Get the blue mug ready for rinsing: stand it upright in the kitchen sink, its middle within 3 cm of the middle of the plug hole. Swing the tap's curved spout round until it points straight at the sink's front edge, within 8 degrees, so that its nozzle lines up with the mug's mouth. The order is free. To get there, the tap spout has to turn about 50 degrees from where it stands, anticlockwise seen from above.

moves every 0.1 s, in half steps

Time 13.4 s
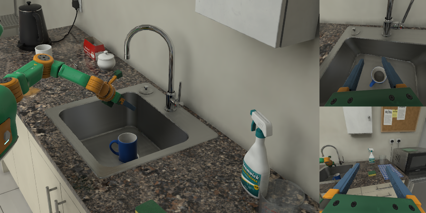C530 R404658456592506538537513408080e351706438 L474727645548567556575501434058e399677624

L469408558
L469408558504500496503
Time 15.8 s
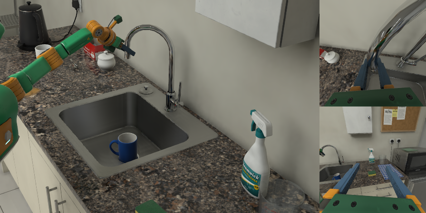C530 R405658456592507538537513408080e351705438 L477688684554562557573499432023e406670621

hold
hold
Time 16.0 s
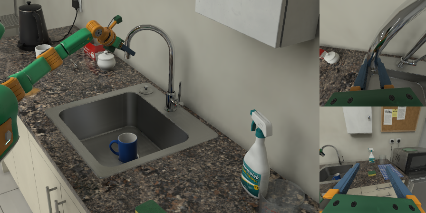C530 R405658456592507538537513408080e351705438 L477688684554562557573499432023e405670621

L487498482501502501500
L482498460501506501500
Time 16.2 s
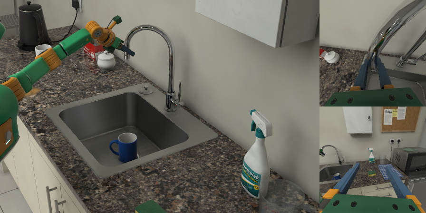C530 R405658456592507538537513408080e351705438 L476688682555561557573499431023e404671622

L482498438499512501500
L482498424497514503500
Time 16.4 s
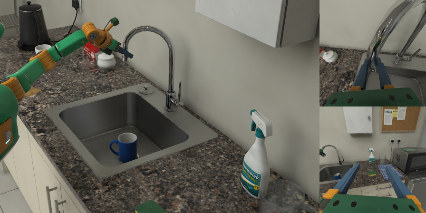C530 R404658457592507538537513408080e351705438 L474688675557561555570499428023e398673624

L490498417500514503500
L498498415500516503500
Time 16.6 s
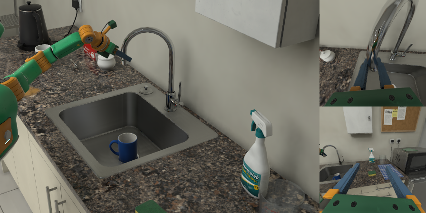C530 R404658456592507538537513408080e351705438 L473688667559561553567500426023e394675625

L508500414497516503500
L517500417497516503500
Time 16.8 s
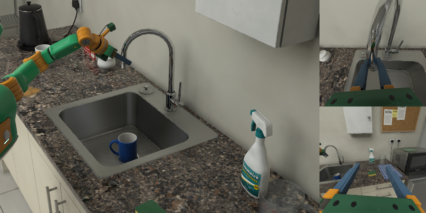C530 R404658456592506538537513408080e351705438 L474688658562561549563499422023e393676625

L527500419500516503500
L532500422500516503500
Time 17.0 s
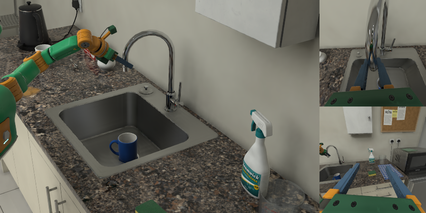C530 R403658456592506538537513408080e351705438 L477688650564561546559500419023e394675625

L531500436499514501500
L525502456500510500500
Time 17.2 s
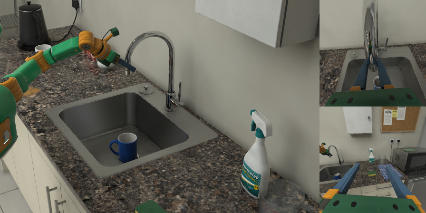C530 R404658456592506538537513408080e351705438 L479687644566562543556499417023e396675625

L515502475501508501500
hold
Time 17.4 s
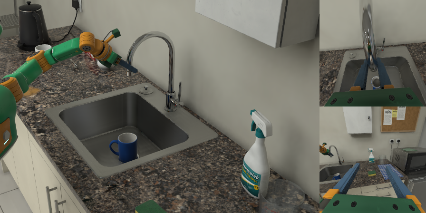C530 R404658456592506538537513408080e351705438 L481687642567562542554500416023e396674625

hold
hold
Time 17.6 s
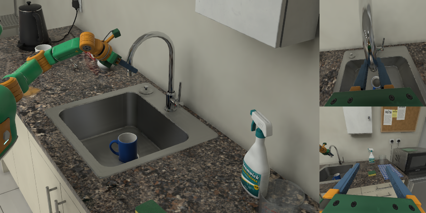C530 R404658456592506538537513408080e351705438 L481687642567562542553499415023e397674625

L500502500501500501540
hold
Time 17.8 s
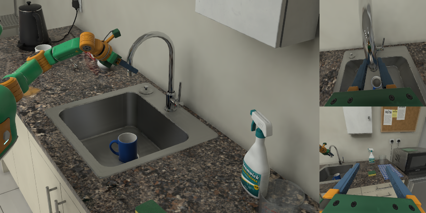C530 R404658456592506538537513408080e351705438 L481688642567562542554500416040e397674625

hold
L500500500500500500500
